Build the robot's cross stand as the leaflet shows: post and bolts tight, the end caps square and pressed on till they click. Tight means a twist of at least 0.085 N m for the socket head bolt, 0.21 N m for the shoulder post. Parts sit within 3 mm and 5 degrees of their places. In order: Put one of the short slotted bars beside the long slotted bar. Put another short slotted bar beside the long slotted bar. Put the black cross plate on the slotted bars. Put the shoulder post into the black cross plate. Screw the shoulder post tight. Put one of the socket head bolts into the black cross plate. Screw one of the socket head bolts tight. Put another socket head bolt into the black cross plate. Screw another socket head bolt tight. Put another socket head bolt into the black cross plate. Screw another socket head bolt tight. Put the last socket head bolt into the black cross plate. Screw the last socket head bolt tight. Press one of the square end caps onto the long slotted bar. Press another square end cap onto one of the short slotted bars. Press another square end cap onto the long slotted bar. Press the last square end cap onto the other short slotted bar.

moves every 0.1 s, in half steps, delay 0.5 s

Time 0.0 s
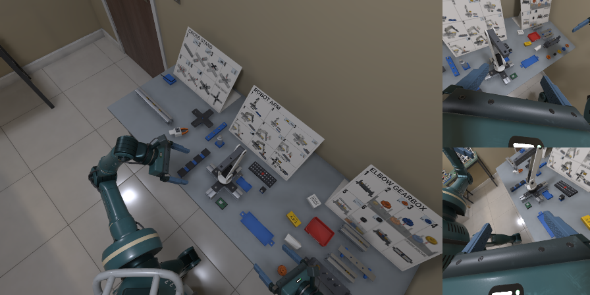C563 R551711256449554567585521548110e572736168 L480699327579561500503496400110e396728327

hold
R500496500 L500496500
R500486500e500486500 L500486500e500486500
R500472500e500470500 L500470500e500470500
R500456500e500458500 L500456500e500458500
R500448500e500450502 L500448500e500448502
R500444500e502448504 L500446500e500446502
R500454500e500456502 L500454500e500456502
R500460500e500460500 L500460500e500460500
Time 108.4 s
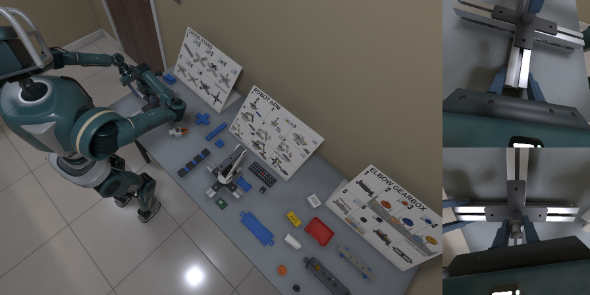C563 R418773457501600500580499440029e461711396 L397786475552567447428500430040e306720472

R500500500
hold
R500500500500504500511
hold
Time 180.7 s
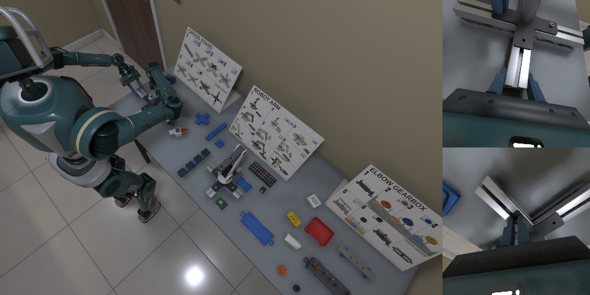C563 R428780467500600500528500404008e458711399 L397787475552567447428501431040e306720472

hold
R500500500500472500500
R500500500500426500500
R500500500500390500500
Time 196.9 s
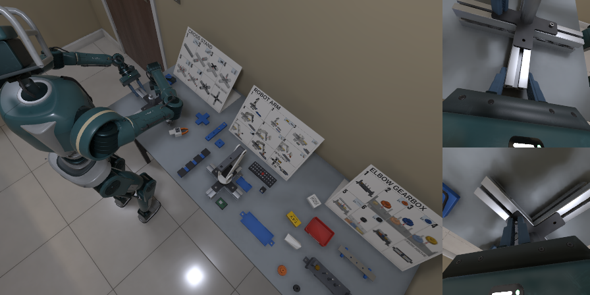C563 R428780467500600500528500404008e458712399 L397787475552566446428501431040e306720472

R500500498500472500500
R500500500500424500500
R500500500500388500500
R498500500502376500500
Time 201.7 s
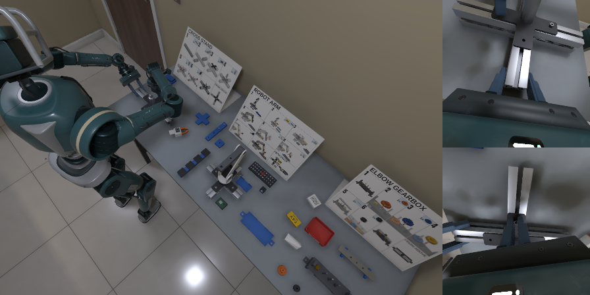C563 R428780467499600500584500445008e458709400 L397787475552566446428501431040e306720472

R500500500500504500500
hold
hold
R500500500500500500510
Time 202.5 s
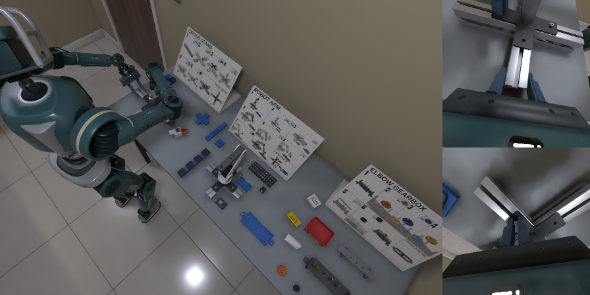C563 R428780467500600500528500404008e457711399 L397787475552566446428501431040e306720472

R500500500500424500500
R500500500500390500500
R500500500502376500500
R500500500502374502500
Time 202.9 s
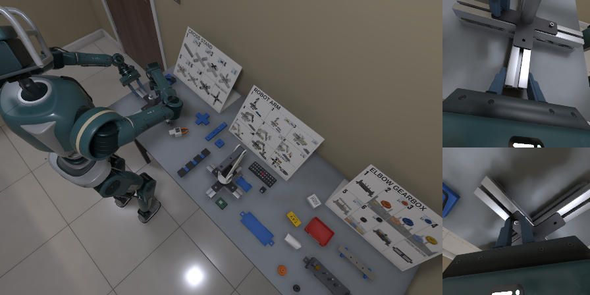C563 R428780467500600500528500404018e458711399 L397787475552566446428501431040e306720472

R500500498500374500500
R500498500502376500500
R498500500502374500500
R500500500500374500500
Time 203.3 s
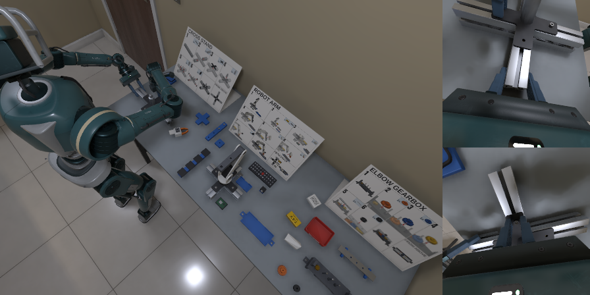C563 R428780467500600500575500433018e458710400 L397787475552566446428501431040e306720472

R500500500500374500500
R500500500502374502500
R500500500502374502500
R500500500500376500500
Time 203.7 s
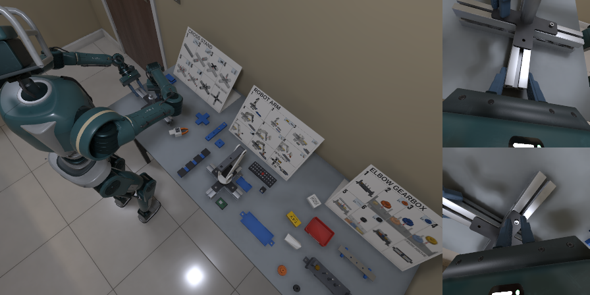C563 R428780467500600500599500517018e458707401 L397787475552566446428501431040e306720472

R500500500500376500500
R500500500502374500500
R500500500502374502500
R500500500500374500500
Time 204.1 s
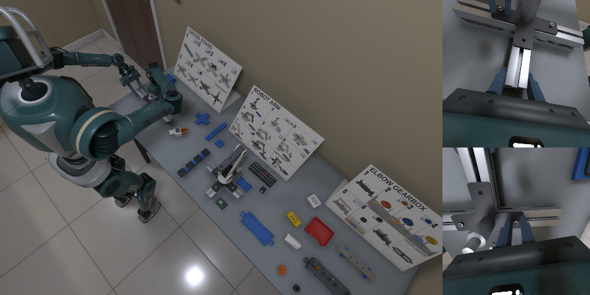C563 R428780467500600500548500588018e459705402 L397787475552566446428501431040e306720472

R500500500500374500500
R500498500502392500500
R500500500502424500500
R500500500500458500482
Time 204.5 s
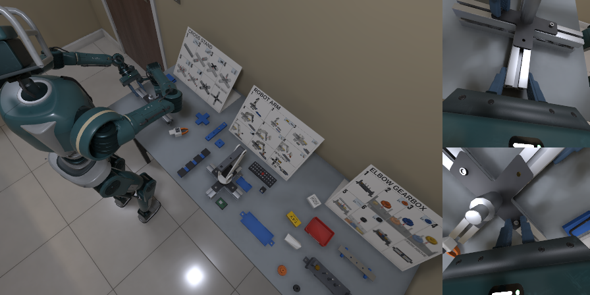C563 R428780467500600500461500592018e459703402 L397787475552566446428501431040e306720472

hold
R500500500500496500500
hold
R500500500500528500500
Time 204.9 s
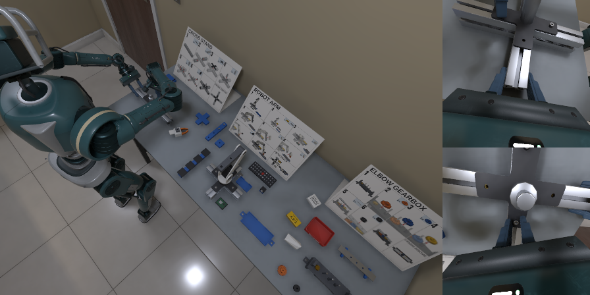C563 R428780467500600500406500535018e459702403 L397787475552566446428501431040e306720472

R500500500498576500500
R500500500498610500500
R500500500500622500500
R500500500500626500500
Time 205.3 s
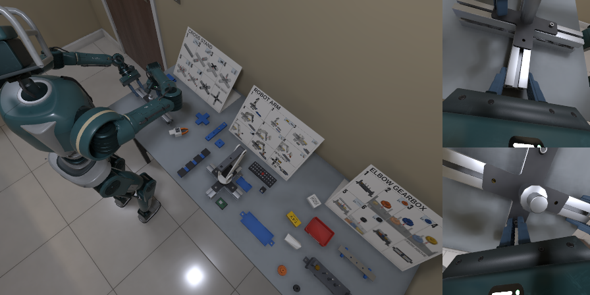C563 R428780467500600500403500523008e459701403 L397787475552566446428501431040e306720472

R500500500498626500500
R500500500498626500500
R500500500498626500500
R500500500498626500500
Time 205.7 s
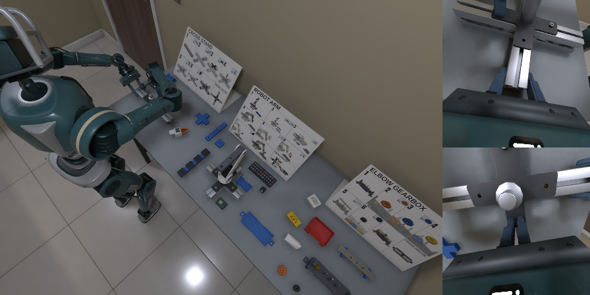C563 R428780467500600500430500571008e459702403 L397787475552566446428501431040e306720472

R500500498498626500500
R500500498498626500500
R500500498498626500500
R500500498498624500500
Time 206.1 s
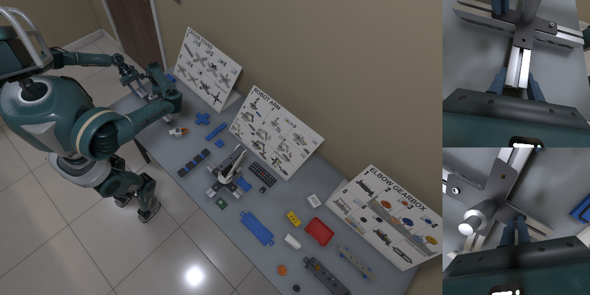C563 R428780467500600500513500599008e459704402 L397787475552566446428501431040e306720472

R500500498498624500500
R500500498498626500500
R500500498498626500500
R500500500498626502500
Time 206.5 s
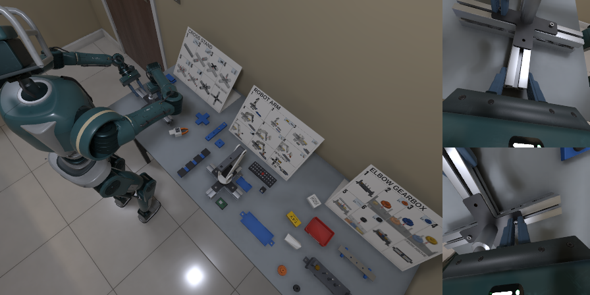C563 R428780467500600500585500552008e459706401 L397787475552566446428501431040e306720472

R500500500498626502500
R500500500498608500500
R500500500498576500500
R500500500500542500510
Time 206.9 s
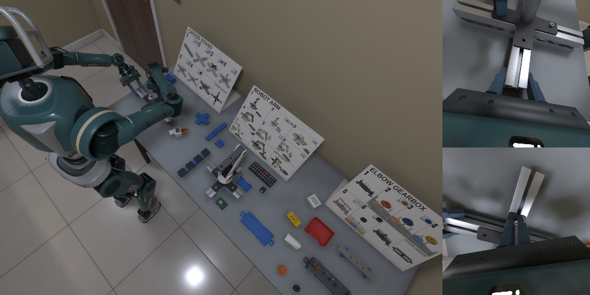C563 R428780467500600500594500466008e458708400 L397787475552566446428501431040e306720472

R500500500500518500500
hold
hold
hold
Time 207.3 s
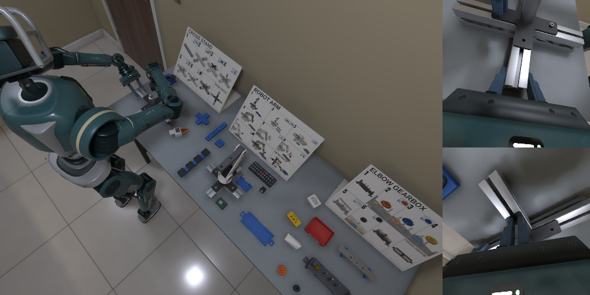C563 R428781467500600500540500408008e458711400 L397787475552566446428501431040e306720472

hold
R500500500500450500500
R500500500500400500500
R500500500502376500500
R500500500502374502500
R500500498502374502500
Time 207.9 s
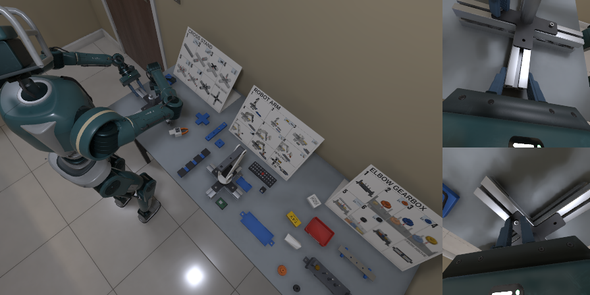C563 R428780467500600500528500404018e457712399 L397787475552566446428501431040e306720472

R500500500502374500500
R500498500502374500500
R498498500500374500500
R500500500500376500500
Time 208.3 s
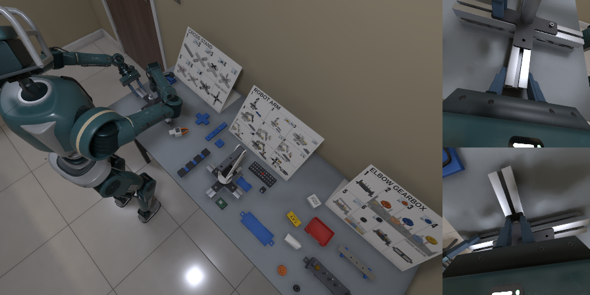C563 R428781467500600500575500433018e458710400 L397787475552566446428501431040e306720472

R500500500502376500500
R500500500502374502500
R500500500500374500500
R500500500500374500500
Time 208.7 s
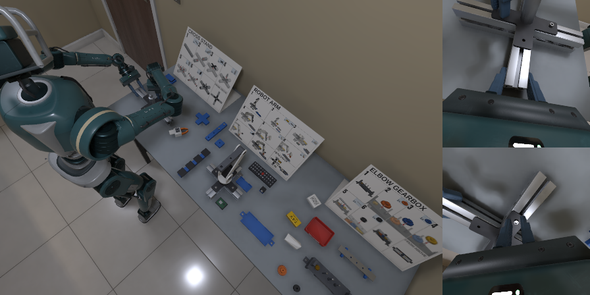C563 R428781467500600500598500517018e458707401 L397787475552566446428501431040e306720472

R500500500502374500500
R500500500502374502500
R500500500500374502500
R500500500500376500500
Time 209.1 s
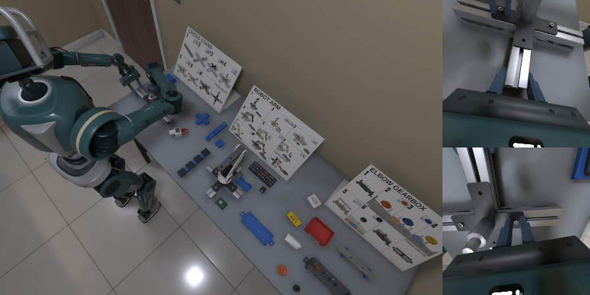C563 R428780467500600500548500588018e459705402 L397787475552566446428501431040e306720472

R500498500502380500500
R500498500502408500500
R500500500500440500482
R500502500500472500500
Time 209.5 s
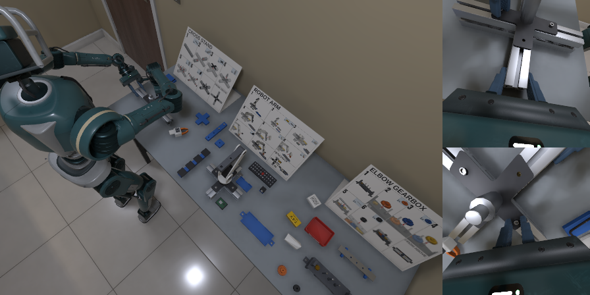C563 R428780467500600500461500592018e459703402 L397787475552566446428501431040e306720472

R500500500500490500500
hold
R500500500500508500500
R500500500500552500500
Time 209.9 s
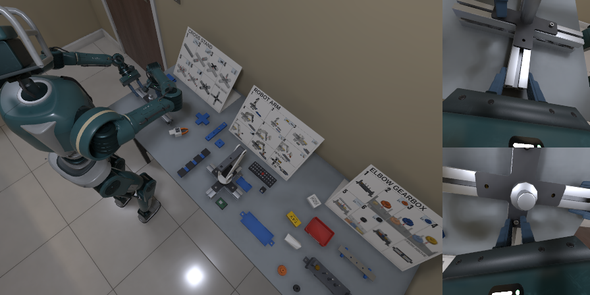C563 R428780467500600500407500536018e459702403 L397787475552566446428501431040e306720472

R500500500498596500500
R500500500498620500500
R500500500498624500500
R500500500500626500500
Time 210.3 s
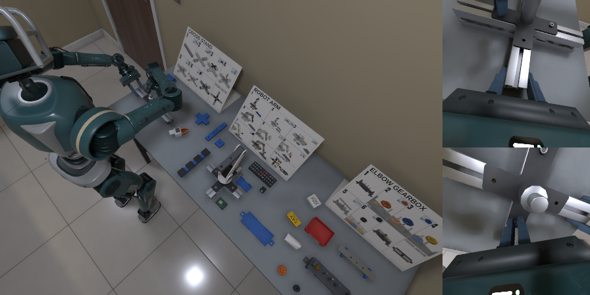C563 R428780467500600500403500523008e459701403 L397787475552566446428501431040e306720472

R500500500498626500500
R500500500498626500500
R500500500498626500500
R500500498498626500500
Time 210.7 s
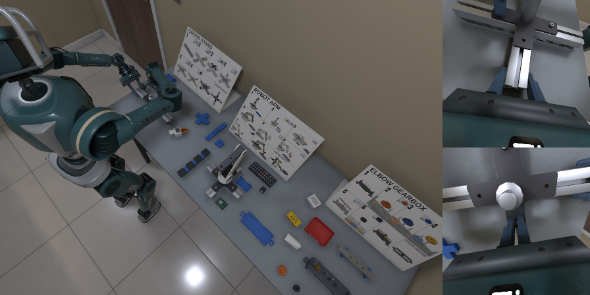C563 R428780467500600499430500572008e459702403 L397787475552566446428501431040e306720472

R500500498498626500500
R500500498498626500500
R500500498498624500500
R500500498498624500500
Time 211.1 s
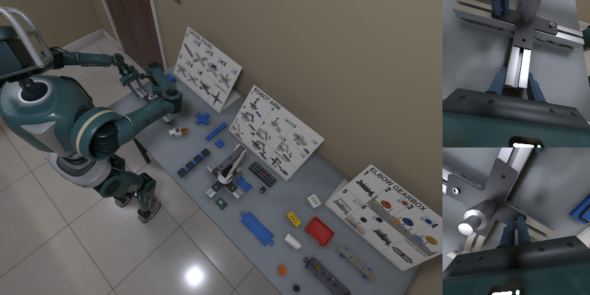C563 R428780467499600500513500599008e459704402 L397787475552566446428501431040e306720472

R498500498496626500500
R498500498498626500500
R498500498498626502500
R498500498498626502500
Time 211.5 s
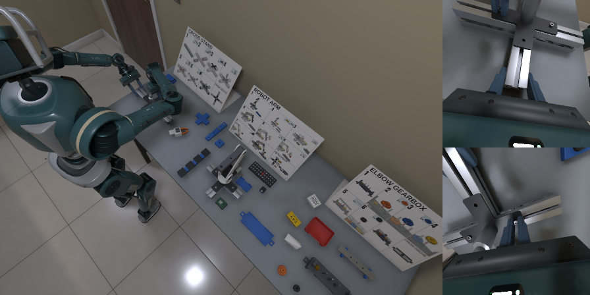C563 R428780467500600500586500552008e459706401 L397787475552566446428501431040e306720472

R498500496498624502500
R498500498498620500500
R498500498498610500500
R498500498498572500500
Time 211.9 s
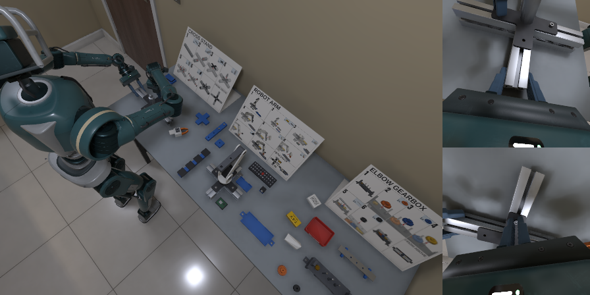C563 R428780467501600500594499466008e458709400 L397787475552566446428501431040e306720472

hold
hold
hold
R498500498500500502512
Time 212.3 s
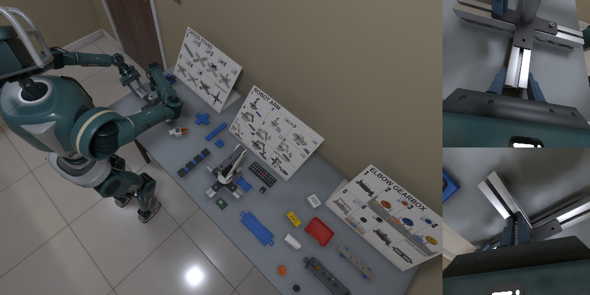C563 R428781467500600500533500406008e458711399 L397787475552566446428501431040e306720472

hold
hold
R500500502
R500488502
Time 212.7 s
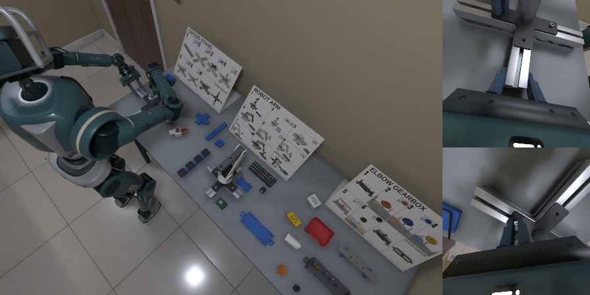C563 R428781467500600500502500400008e457713399 L397787475552566446428501431040e306720472

R500466500
R506454495502494498500
R515458487504482496500
R526468474507468493500
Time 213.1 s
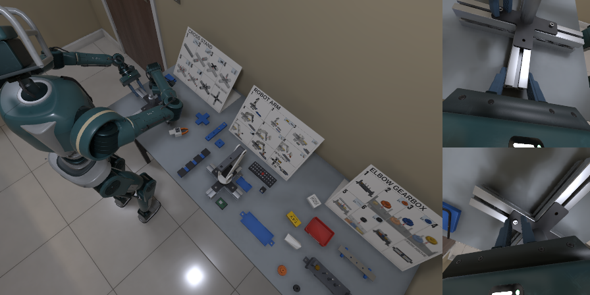C563 R427781466499600500502500400020e457713399 L397787475552566446428501431040e306720472

R539478462511454491500e554476455
R552486449515438489500
R565486440517422486500
R580490434513420485504
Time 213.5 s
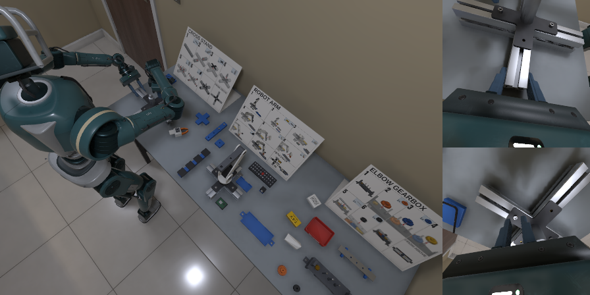C563 R428774466500600501505501400020e459710399 L397787475552566446428501431040e306720472

R593498437507426483500
R601506445500436482500
R608512448494446480500
R610514452492452479500
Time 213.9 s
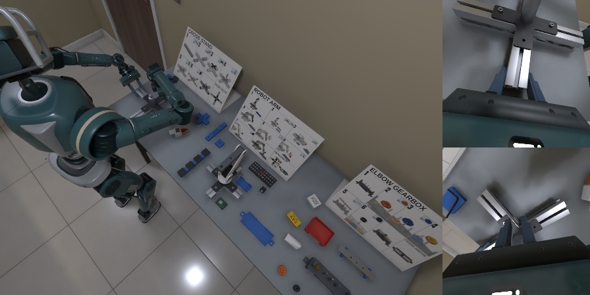C563 R437769457505599511542508409020e470706390 L397787475552566446428501431040e306720472

R612516454492452479500e519476444
R612514456494452478500
R612514456494454480500
R610514454492454481500
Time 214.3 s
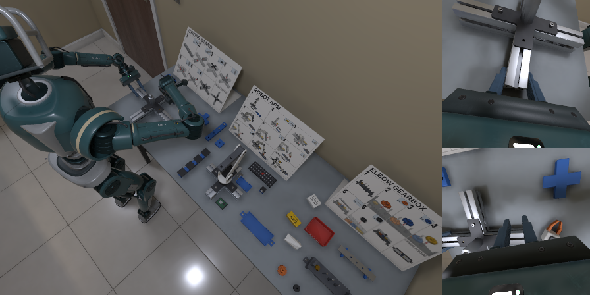C563 R456769445510598518581503442024e482701370 L397787475552566446428501431040e306720472

R610514454492452479500
R608514456494452478500
R603516459494456480500
R583522466495466484500
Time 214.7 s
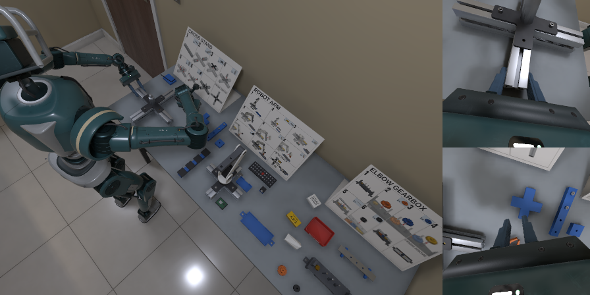C563 R480772435518597518595487473024e486696358 L397787475552566446428501431040e306720472

R552528477495478490500
R523524490497488494500e500500502
R508512497
hold
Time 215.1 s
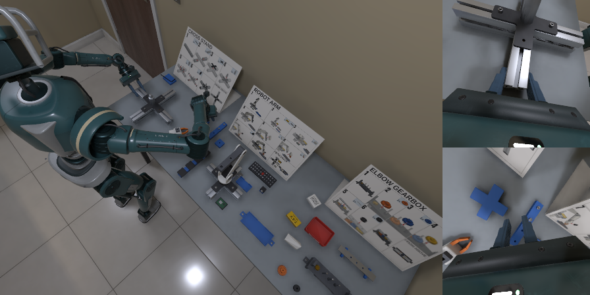C563 R502775426526594520596473506024e488694346 L397787475552566446428501431040e306720472

hold
R500508500491500511500
R500516500482500524500
R500520502477500532500
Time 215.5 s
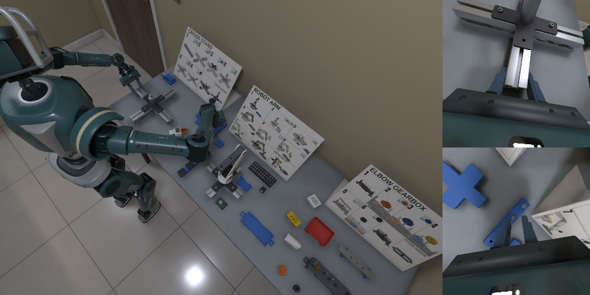C563 R512780421529593521592467521024e488694343 L397787475552566446428501431040e306720472

R498520500475500534500
R498516500478500528500
R498514500486500519500
R500516500
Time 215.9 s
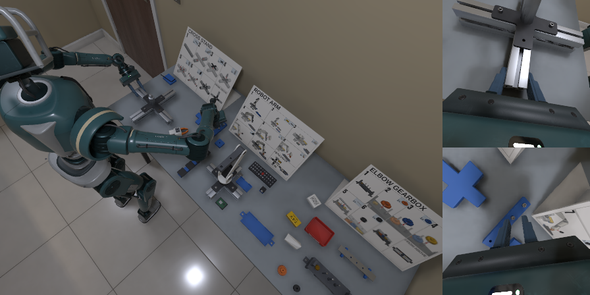C563 R512781421524595518594472522024e488694345 L397787475552566446428501431040e306720472

R500520500498500504500
R500514500
R500506500500502500476
hold
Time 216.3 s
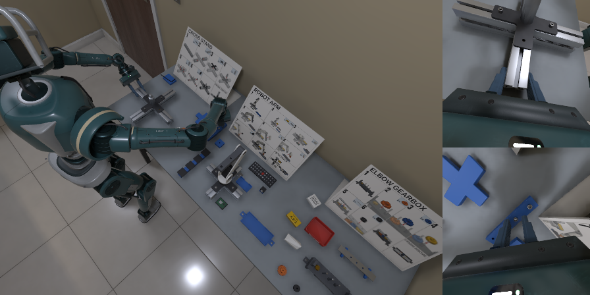C563 R512785421503600502597497524024e486697356 L397787475552566446428501431040e306720472

hold
hold
hold
hold
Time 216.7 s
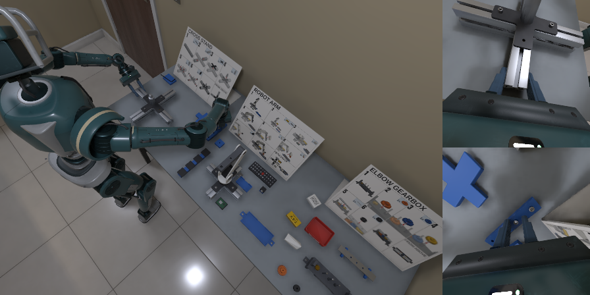C563 R512788421499600501597500524024e485700360 L397787475552566446428501431040e306720472

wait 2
R500478500
R498456500500498500500
R488446503500494498500
R474454506502490496500
R455466514506486495500
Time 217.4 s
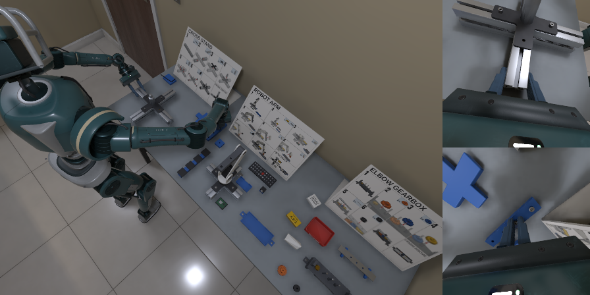C563 R512788421500600501597500523008e485700360 L397787475552566446428501431040e306720472

R435476518507480493500
R414480524509472489500
R398480529511466487500
R390478532511464489500e501488506
